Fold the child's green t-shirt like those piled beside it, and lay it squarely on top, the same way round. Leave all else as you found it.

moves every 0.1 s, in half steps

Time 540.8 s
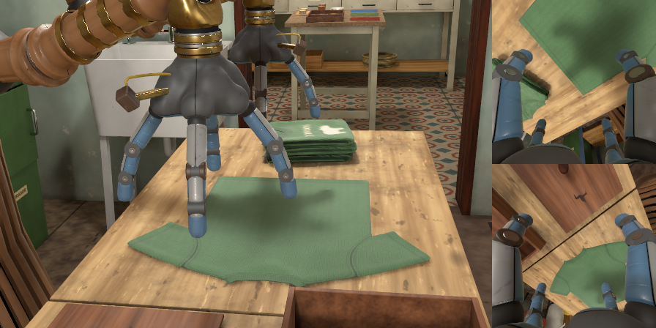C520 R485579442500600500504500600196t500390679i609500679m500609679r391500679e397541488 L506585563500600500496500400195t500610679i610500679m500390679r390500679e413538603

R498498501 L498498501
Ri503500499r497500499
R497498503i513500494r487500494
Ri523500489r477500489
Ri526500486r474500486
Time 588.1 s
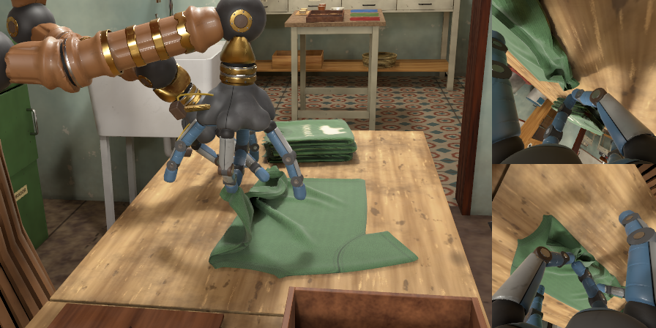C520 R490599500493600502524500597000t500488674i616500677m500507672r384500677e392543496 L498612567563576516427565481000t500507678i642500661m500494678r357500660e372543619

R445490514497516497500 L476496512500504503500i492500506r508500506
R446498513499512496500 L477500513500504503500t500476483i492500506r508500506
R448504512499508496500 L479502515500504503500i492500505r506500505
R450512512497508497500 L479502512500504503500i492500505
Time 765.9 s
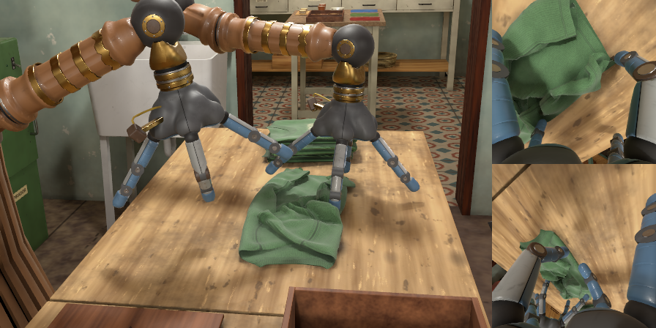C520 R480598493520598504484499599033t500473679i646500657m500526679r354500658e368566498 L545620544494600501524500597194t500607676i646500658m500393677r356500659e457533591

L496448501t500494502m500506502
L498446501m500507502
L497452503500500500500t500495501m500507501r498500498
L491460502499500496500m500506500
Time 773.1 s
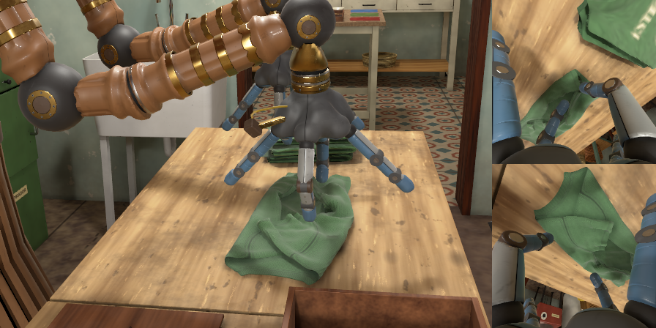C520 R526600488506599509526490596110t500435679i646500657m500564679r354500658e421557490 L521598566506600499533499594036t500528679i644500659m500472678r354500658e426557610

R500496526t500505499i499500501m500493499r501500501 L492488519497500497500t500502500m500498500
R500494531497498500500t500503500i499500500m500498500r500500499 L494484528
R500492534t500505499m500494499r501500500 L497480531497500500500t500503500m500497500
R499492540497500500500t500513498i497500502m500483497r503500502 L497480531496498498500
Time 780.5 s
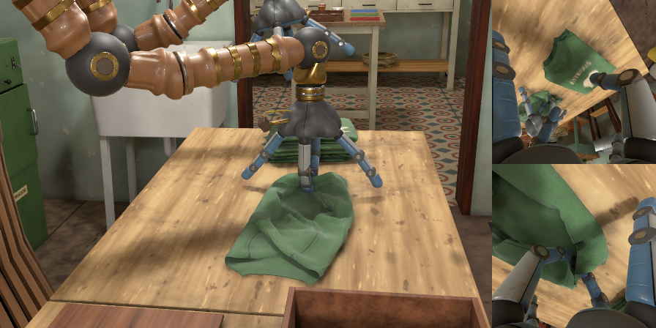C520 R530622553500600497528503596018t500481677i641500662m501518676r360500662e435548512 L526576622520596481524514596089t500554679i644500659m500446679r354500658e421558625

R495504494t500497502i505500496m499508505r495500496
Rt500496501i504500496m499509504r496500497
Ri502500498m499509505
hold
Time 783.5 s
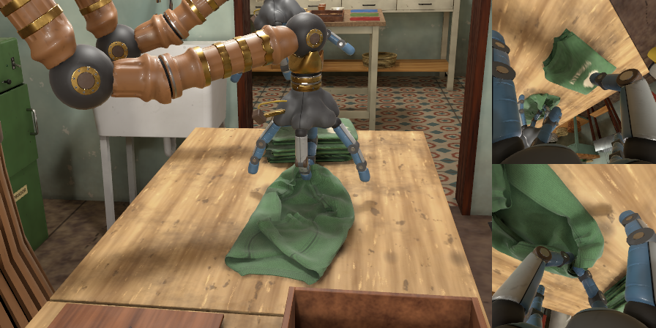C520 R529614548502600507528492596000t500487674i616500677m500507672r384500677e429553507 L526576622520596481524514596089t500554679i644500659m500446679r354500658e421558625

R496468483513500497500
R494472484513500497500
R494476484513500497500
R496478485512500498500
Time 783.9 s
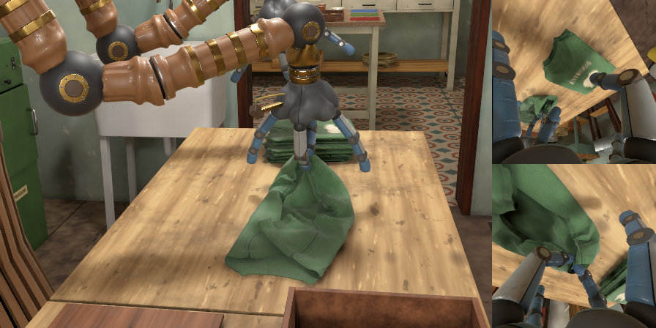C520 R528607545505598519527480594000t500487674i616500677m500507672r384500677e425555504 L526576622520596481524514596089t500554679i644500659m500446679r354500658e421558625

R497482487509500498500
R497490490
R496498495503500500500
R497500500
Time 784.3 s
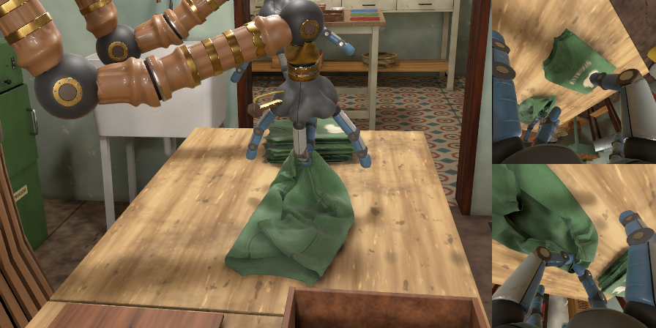C520 R528604543506597523527476593000t500487674i616500677m500507672r384500677e424555503 L526576622520596481524514596089t500554679i644500659m500446679r354500658e421558625

hold
R499498498
hold
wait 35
R497504505497500500500
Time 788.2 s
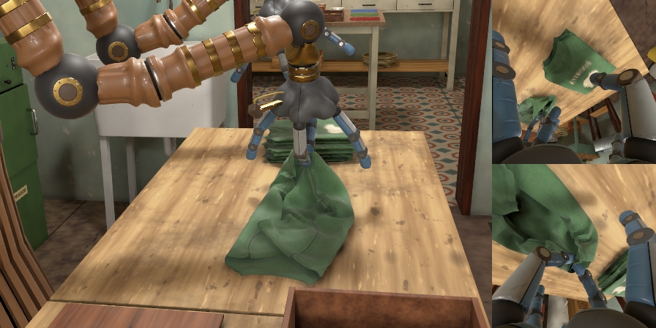C520 R528604544506597523527476593000t500487674i616500677m500507672r384500677e424555503 L526576622520596481524514596089t500554679i644500659m500446679r354500658e421558625

R499510511493500501500
R503516516491500502500
R504520517490500503500
R502522519488500502500
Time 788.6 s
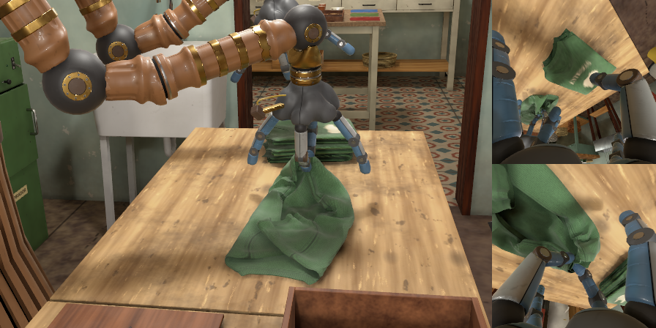C520 R529608547504598517528483595000t500487674i616500677m500507672r384500677e427554505 L526576622520596481524514596089t500554679i644500659m500446679r354500658e421558625

R503524516488500502500
R503526513488500502500
R503526513490500500500
R503526513493500501500
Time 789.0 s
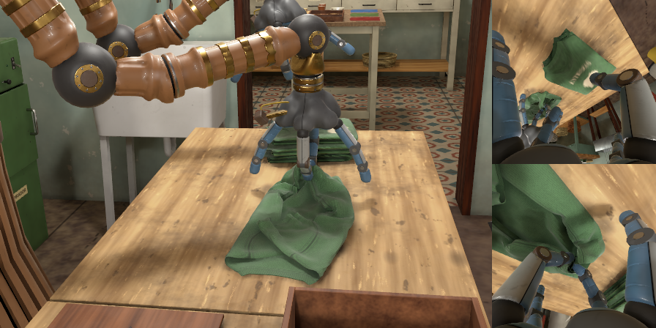C520 R530615550502600509528491596000t500487674i616500677m500507672r384500677e430552508 L526576622520596481524514596089t500554679i644500659m500446679r354500658e421558625

R503526510496500501500
R502522509496500501500
R499518506
R497510503499500498500
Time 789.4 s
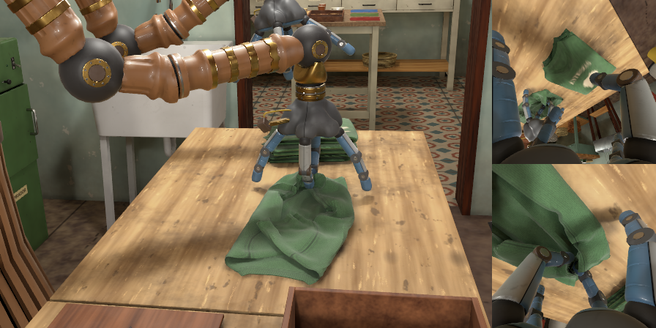C520 R531620552501600505528495596000t500487674i616500677m500507672r384500677e433550510 L526576622520596481524514596089t500554679i644500659m500446679r354500658e421558625

hold
hold
hold
R500498500497500500500
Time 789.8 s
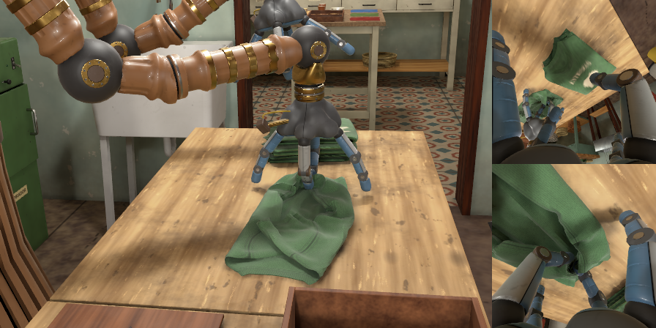C520 R530621552501600504528495596000t500487674i616500677m500507672r384500677e432550510 L526576622520596481524514596089t500554679i644500659m500446679r354500658e421558625

R500498503496500501500t500515490
R499498506494500502500t500510494i508500496m500486490r492500496
R499498506493500501500t500499501i520500489m500502501r483500491
R499498506t500487504i522500487m500518506r473500483
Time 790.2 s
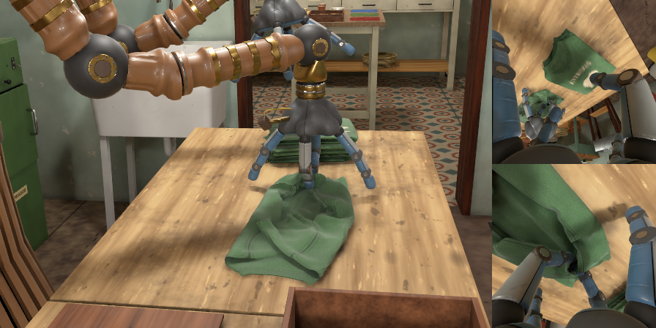C520 R531621554500600500528500596003t500486675i629500670m500509673r372500671e434549511 L526576622520596481524514596089t500554679i644500659m500446679r354500658e421558625

R499498506498500501500t500490505i519500487m500517507r478500484
R501498507498500501500t500487503i513500490m500519505
R502498509t500496501m500507502r496500496
R499498506t500493500m500508500r497500497
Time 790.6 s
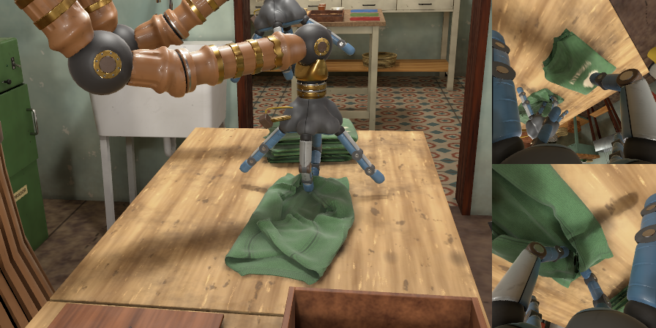C520 R531621556500600499528501596035t500473679i646500658m500527679r359500662e436548513 L526576622520596481524514596089t500554679i644500659m500446679r354500658e421558625

R500498503497500500500t500498500m500502500r497500497
R498500501t500493500m500507500
R498504501t500497500m500503500r497500497
R499508498498500501500t500493500m500507500r497500497
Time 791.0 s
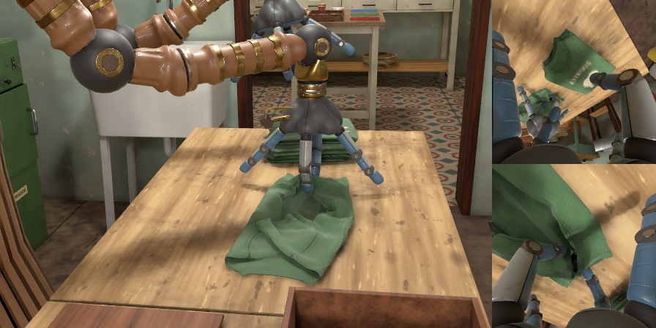C520 R531622556499600497528503596046t500467679i646500658m500533679r361500664e437547514 L526576622520596481524514596089t500554679i644500659m500446679r354500658e421558625

R499508498t500493500m500507500r497500497
R497506497t500492500
Rt500494501m500507501r495500496
Rt500495501
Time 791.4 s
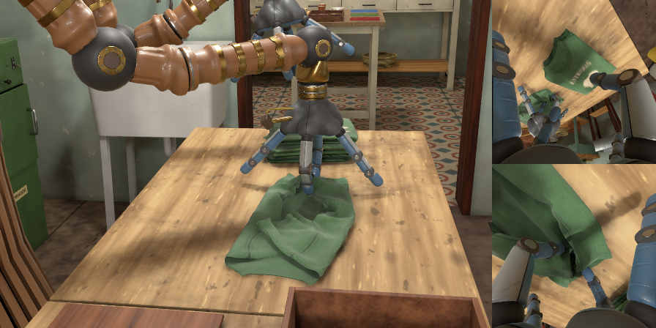C520 R532622556499600497528504596055t500462678i646500658m500536677r361500664e437546514 L526576622520596481524514596089t500554679i644500659m500446679r354500658e421558625

Rm500507502
Rt500497501m500504502r494500494
Rt500503500i498500501m500497500r497500497
R496504498t500508498i495500505m500490497r501500501
Rt500511496i492500506m500485494r505500504
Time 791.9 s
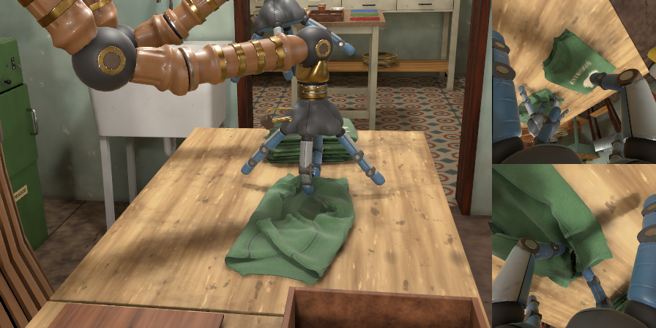C520 R532622556499600496528504596049t500465677i643500660m500533677r360500663e437546514 L526576622520596481524514596089t500554679i644500659m500446679r354500658e421558625

Rt500507498i492500506m500490497r507500505
Rt500501500i492500506m500498500r508500506
Rt500498502i492500506m500504503r508500505
Rt500497502i492500505m500505503
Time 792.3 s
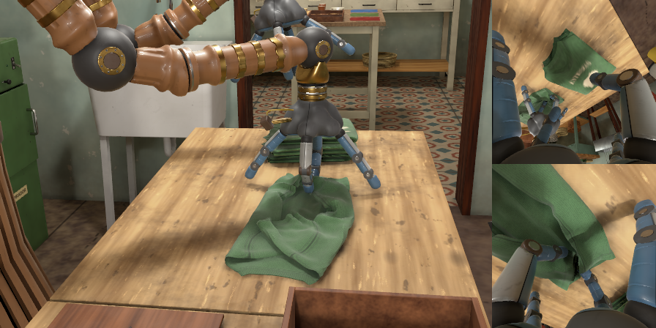C520 R531623556499600496528504596036t500470675i634500667m500526674r368500669e437547514 L526576622520596481524514596089t500554679i644500659m500446679r354500658e421558625

Rt500497502i492500505m500505503r502500501
Rt500497502i497500502m500504502r501500500
Ri503500498r497500498
Rt500497502i507500496m500504502r494500496
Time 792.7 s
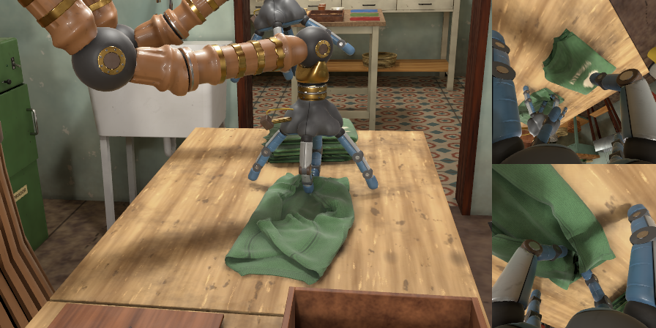C520 R531622556499600496528504596040t500469677i628500671m500529676r371500670e437546514 L526576622520596481524514596089t500554679i644500659m500446679r354500658e421558625

Ri508500494r492500495
R497504497i508500495r493500495
R497506497i506500496r495500496
R498506494t500496502i505500496m500505502r494500495
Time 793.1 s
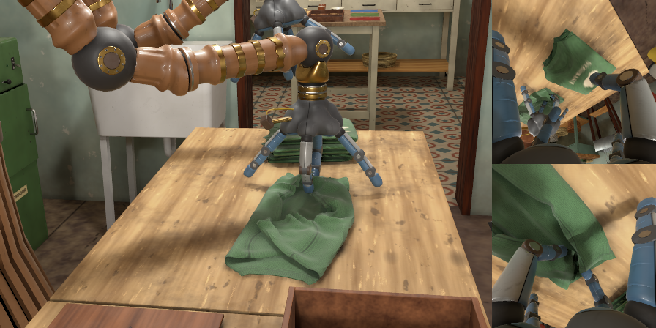C520 R532622556499600496528504596040t500469677i639500664m500529677r363500665e437546514 L526576622520596481524514596089t500554679i644500659m500446679r354500658e421558625

R498506491t500497502i507500494r491500493
R495506488i505500496
R493506488t500500502i506500494m499501502
R493508488t500504498i502500498m499492497r501500501
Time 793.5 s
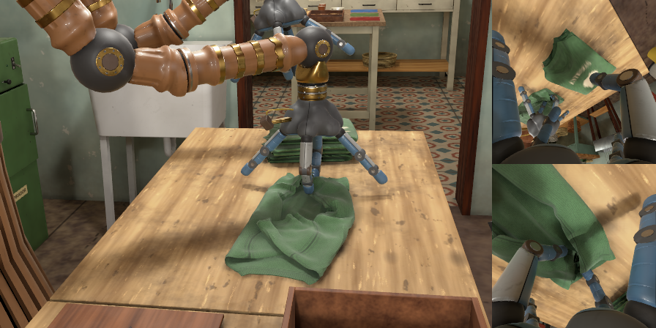C520 R531622555499600497528503596042t500470678i644500659m501531677r354500658e437547513 L526576622520596481524514596089t500554679i644500659m500446679r354500658e421558625

R494508487t500513493i496500503m499478489r505500504
R494506489t500521488i492500506m500467481r508500507
R495502491i492500506m500475485r508500506
R496500493t500509496i492500506m500487493r508500506
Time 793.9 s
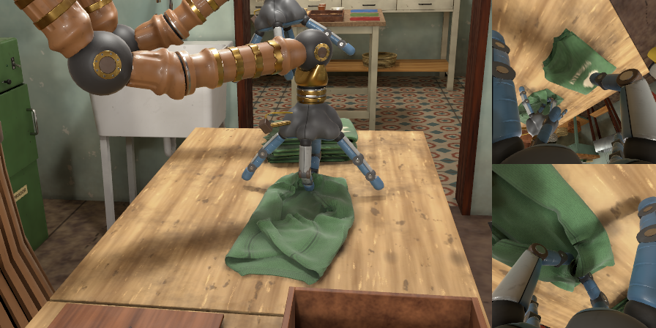C520 R531623553499600497528504596001t500486669i638500664m500507666r361500664e436548512 L527576622520596481524514596089t500554679i644500659m500446679r354500658e421558625

R496498493t500507497i492500505m500490495r508500506
R495498494t500510496i492500505m500488494r508500505
R496500493t500514494i492500505m500485493r508500505
R496500493t500515494i492500505m500485494r507500504
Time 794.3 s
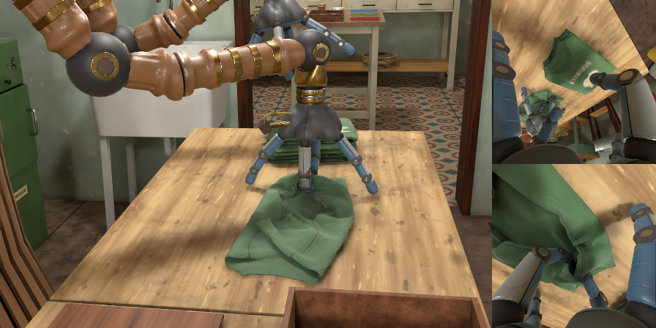C520 R530623552499600497528504596001t500486673i628500670m500506668r372500671e435548512 L526576622520596481524514596089t500554679i644500659m500446679r354500658e421558625

R495500491t500517492i492500504m500482491r508500504
R494502489t500517492i492500504m500483491r507500504
R494504489i493500504m500482491r506500503
R494506489t500517491i495500503m500483491r505500502
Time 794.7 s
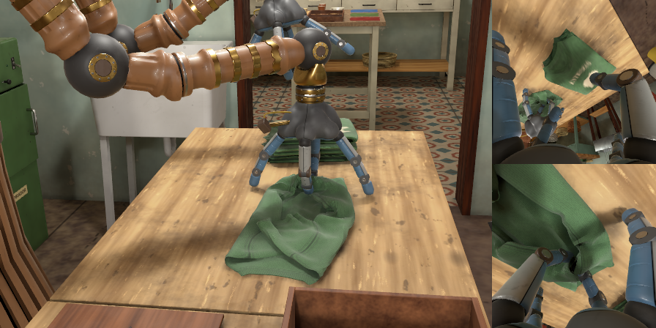C520 R530622551499600497528503596000t500487676i619500675m500507672r380500675e435549511 L526576622520596481524514596089t500554679i644500659m500446679r354500658e421558625

R494506489t500520487m500477484r503500501
Rt500522486m500475482r503500501
R496508495500500500500m500474481
hold
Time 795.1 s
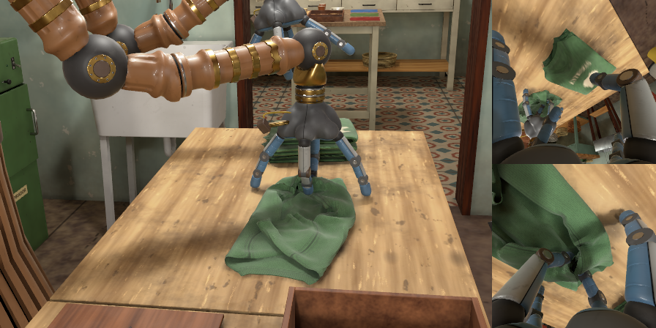C520 R530622550499600496528504596000t500488677i616500677m500508673r384500677e434549511 L526576622520596481524514596089t500554679i644500659m500446679r354500658e421558625

R496506495t500521485i499500500
hold
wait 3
R498496494504500499500
R498484491507500499500
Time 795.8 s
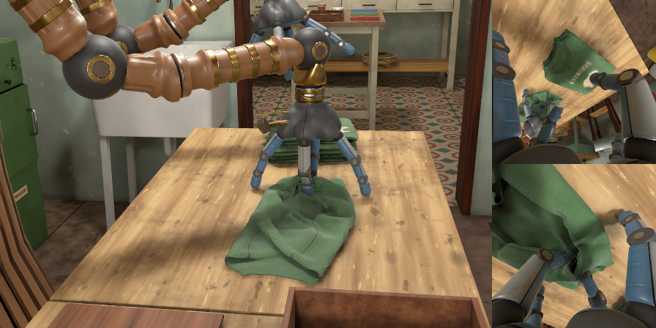C520 R530622550499600497528503596000t500488677i615500677m500508674r384500677e434549510 L526576622520596481524514596089t500554679i644500659m500446679r354500658e421558625

R499476493509500498500
R498470494510500497500
R495468494510500497500
R496470493512500498500
